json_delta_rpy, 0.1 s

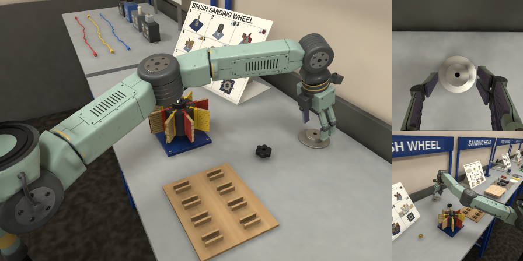R 965 19 904, 31 0 -95, 0 -100 0, 74. Base. Camera 367 -442 1396, 34 73 -60, 90 -43 -2

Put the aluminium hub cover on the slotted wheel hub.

{"arm": {"position": {"x": 0.1, "y": 0.7, "z": -6.5}}}
